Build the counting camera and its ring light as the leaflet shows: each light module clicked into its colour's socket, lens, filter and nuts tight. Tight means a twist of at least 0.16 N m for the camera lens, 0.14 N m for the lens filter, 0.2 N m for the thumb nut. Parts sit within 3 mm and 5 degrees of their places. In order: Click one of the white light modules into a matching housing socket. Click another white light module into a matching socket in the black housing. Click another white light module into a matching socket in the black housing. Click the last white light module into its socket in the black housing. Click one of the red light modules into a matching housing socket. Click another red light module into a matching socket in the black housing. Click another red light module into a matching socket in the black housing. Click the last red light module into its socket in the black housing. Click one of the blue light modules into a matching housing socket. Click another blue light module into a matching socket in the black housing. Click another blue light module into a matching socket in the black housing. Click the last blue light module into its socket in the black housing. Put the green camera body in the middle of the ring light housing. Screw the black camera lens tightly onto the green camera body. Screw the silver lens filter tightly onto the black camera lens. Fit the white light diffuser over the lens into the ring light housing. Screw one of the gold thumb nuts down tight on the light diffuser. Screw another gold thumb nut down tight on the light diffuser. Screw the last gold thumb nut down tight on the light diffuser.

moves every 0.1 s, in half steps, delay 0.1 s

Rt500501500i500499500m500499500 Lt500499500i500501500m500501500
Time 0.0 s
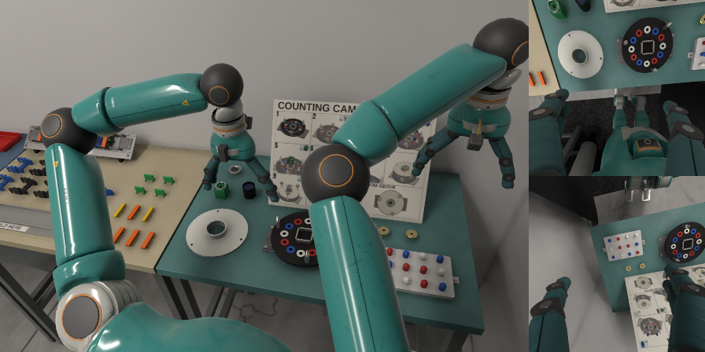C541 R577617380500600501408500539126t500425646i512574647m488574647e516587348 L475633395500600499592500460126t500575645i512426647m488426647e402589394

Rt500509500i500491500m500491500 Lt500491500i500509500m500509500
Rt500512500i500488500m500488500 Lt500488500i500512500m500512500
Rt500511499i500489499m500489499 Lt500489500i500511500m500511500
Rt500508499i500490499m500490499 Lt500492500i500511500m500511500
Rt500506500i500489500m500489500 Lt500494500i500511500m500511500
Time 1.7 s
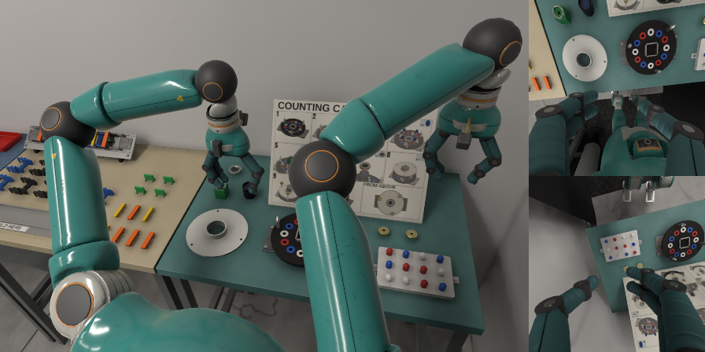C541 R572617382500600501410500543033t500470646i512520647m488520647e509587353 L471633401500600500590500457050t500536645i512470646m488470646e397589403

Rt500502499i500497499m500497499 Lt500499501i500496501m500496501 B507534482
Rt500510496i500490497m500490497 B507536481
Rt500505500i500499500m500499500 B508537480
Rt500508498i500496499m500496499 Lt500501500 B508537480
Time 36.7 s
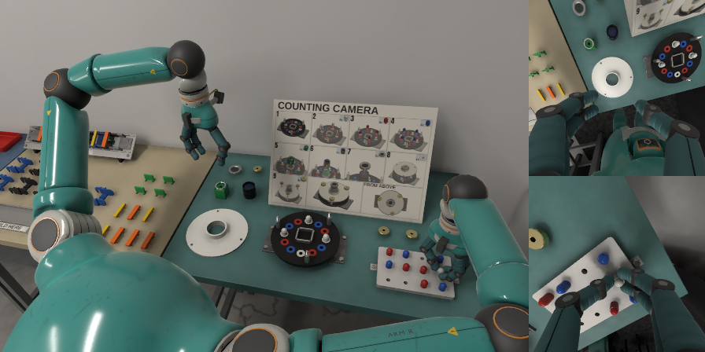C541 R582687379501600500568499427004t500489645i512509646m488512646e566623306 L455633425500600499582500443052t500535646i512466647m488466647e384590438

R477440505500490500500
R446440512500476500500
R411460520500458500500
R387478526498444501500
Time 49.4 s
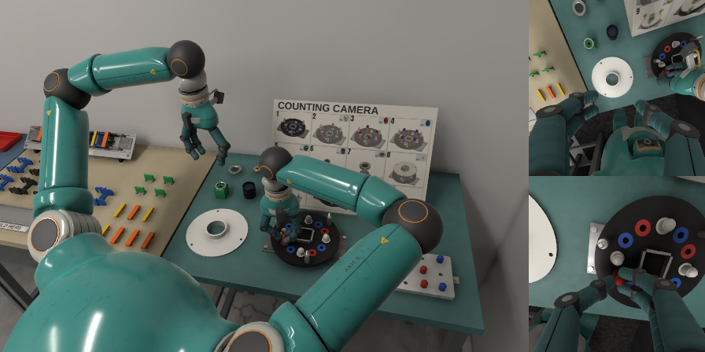C541 R493683405500600501600500497002t500490644i512510646m488507645e549623354 L455632425500600500582500443052t500535646i512466647m488466647e384590438

R502524499i500487494
R502526499
hold
R503518501
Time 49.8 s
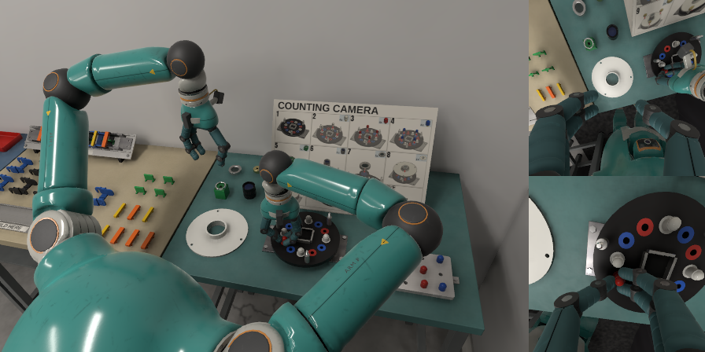C541 R493685405500600501600500497001t500491643i512510645m488507645e549624354 L455633425500600500582500443052t500535646i512466647m488466647e384590438

hold
hold
R503510501t500511496i500490497m500492497
R503502501t500509497i500492498m500494498
R503498501t500507497i500493498m500495498
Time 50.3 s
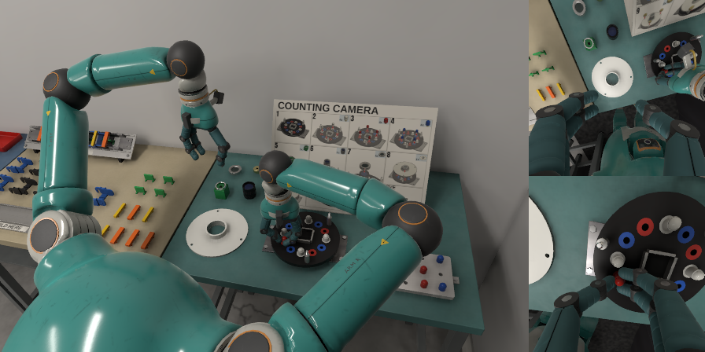C541 R493685405500600501600500497002t500490644i512511646m488507645e549624354 L455633425500600500582500443052t500535646i512466647m488466647e384590438

R503496501t500506498i500494498m500495498
Rt500506498m500496498
Rt500505498i500495498
Rm500497499
Rt500505498i500496499
Rt500504499i500497499m500498499
Rt500501500i500499500m500499500
Rt500499500i500501500m500501500
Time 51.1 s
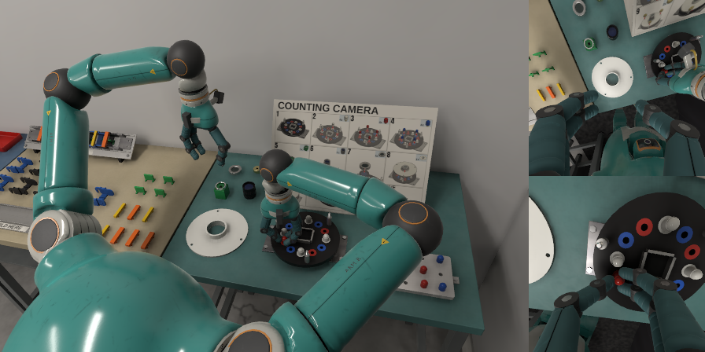C541 R494685405500600500600500497005t500488645i512511646m488508646e550623354 L455632425500600500582500443052t500535646i512466647m488466647e384590438

Rt500498500i500502500m500502500
R501494502t500497500i500504500m500504500
R502478499500502500500t500497500
R510462496500506500500
R544458487500522500500m500504500
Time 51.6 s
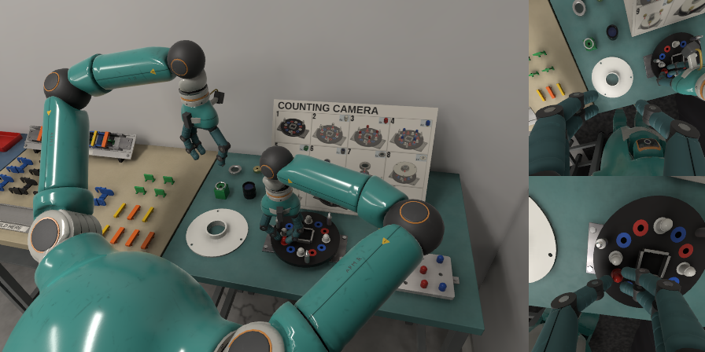C541 R495680405500600500600500495012t500485645i512515646m488512646e550621353 L455633425500600499582500443052t500535646i512466647m488466647e384590438

R581464475500540500500t500498500i500501500m500504500
R608480466500554500500i500502500m500504500e546486415
R622494462500562500500e543490407
R627500461498564501500e535494410
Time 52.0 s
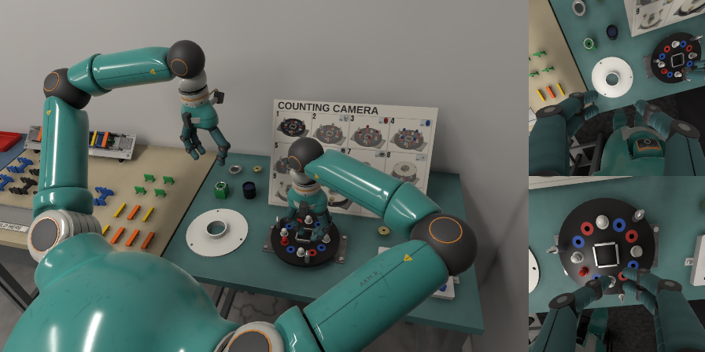C541 R516675398500600501591500459016t500483645i512517646m488516646e559618336 L455632425500600500582500443052t500535646i512466647m488466647e384589438

R627500461497564499500
R625500462499562498500
R624502460501562497500
R624510460500564500500
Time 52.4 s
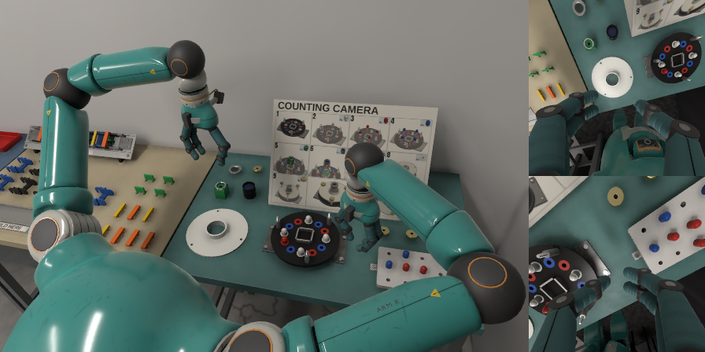C541 R543675391500600500562500422017t500483645i512517646m488516646e564618318 L455633425500600499582500443052t500535646i512466647m488466647e384589438

R617522465500560500500
R587540474499548498500
R555552482499534498500e503510479
R528552492501518497500
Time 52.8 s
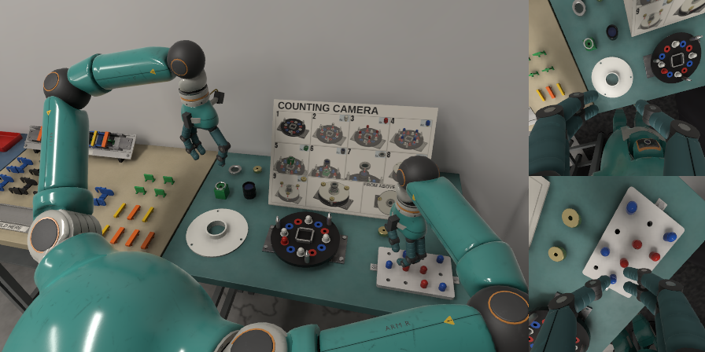C541 R562683385500600500530500405017t500483645i512517646m488516646e566621310 L455633425500600500582500443052t500535646i512466647m488466647e384589438

R512540497502506499500
R503524501
hold
R500500500
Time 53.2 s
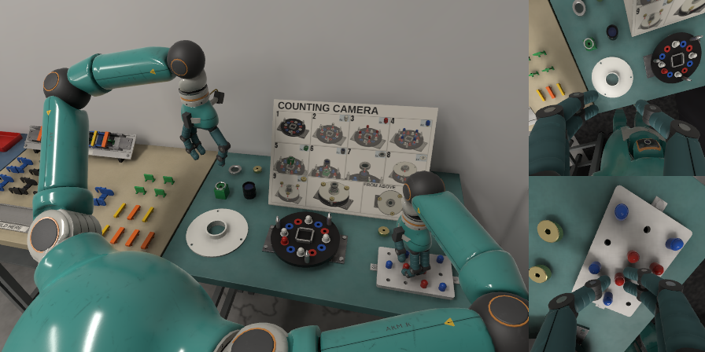C541 R564689384500600500527500404017t500483645i512517646m488516646e566623310 L455633425500600500582500443052t500535646i512466647m488466647e384589438

hold
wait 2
Rt500503500i500496500m500496500
R498498501
Rt500503500i500496500m500496500
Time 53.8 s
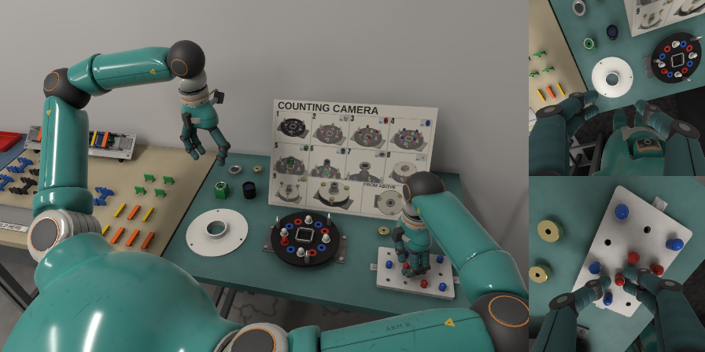C541 R564688384500600500528500404012t500485645i512515646m488514646e566623309 L455633425500600500582500443052t500535646i512466647m488466647e384589438

Rt500503500i500495500m500496500
Rt500503500m500496500
Rt500503501i500495500m500496500
Rt500501500i500499500m500499500
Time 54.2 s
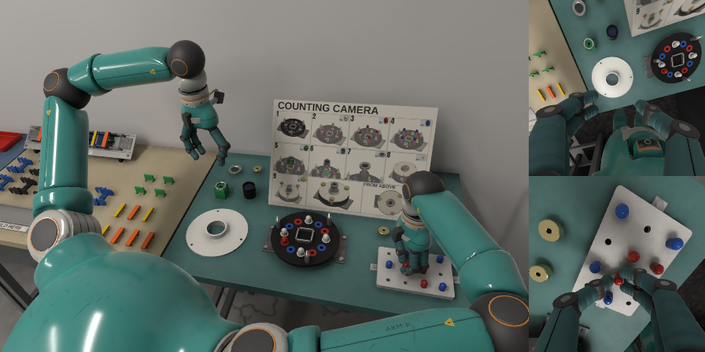C541 R564688384500600500528500404007t500487645i512511647m488511647e566623309 L455633425500600500582500443052t500535646i512466647m488466647e384589438

Rt500503498i500497498m500498498
Rt500505497i500495498m500496498
hold
Rt500505498m500496499
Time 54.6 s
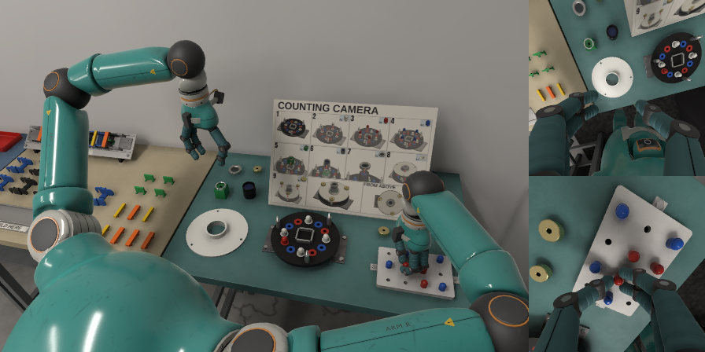C541 R564688384500600500528500404005t500488645i512510647m488510646e566623309 L455633425500600500582500443052t500535646i512466647m488466647e384589438

Ri500495498
hold
hold
R500492500
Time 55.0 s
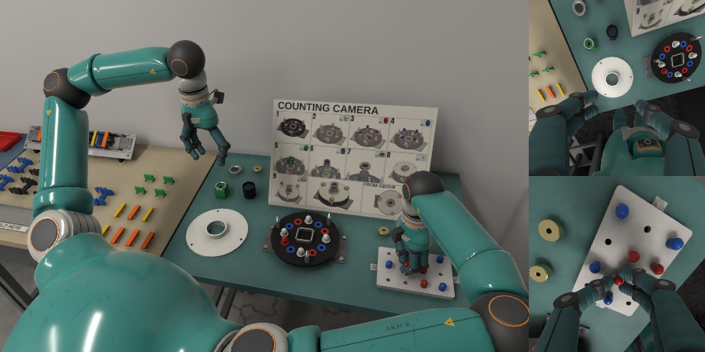C541 R564688384500600500528500404005t500488645i512510646m488510646e566623309 L455633425500600500582500443052t500535646i512466647m488466647e384589438

R498476501
R493454507500502500500
R481434512500504500500
R456436528500508500500
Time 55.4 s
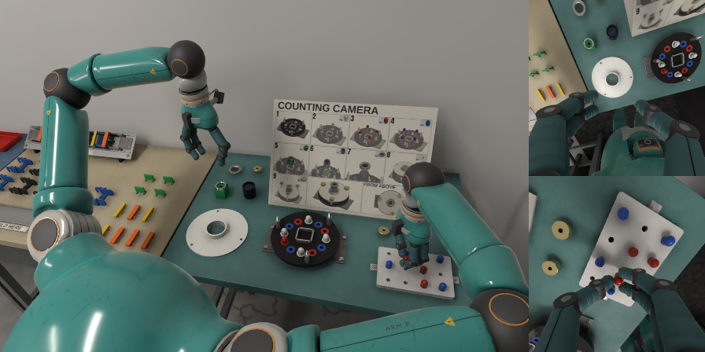C541 R562679386500600501526500404005t500488645i512510646m488510646e565620310 L455633425500600500582500443052t500535646i512466647m488466647e384589438

R423456550500512500500
R399480565498516501500e485484578
R392492569500516500500
R392498569500516500500
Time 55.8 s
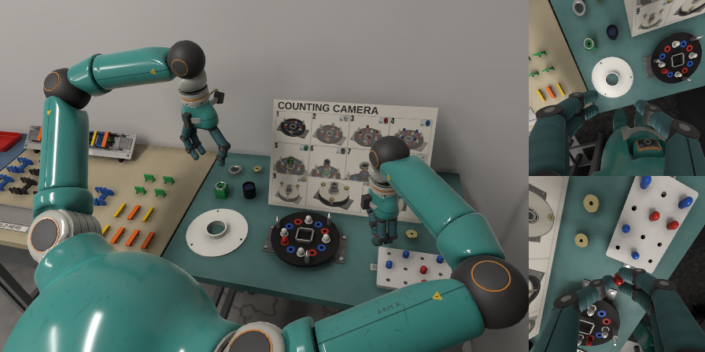C541 R543673398501600500516500401005t500488645i512510646m488510646e562617325 L455633425500600499582500443052t500535646i512466647m488466647e384590438

R392500569500516500500
R392502569500518500500
R391502570501518502500
R398510566501516502500e447494585
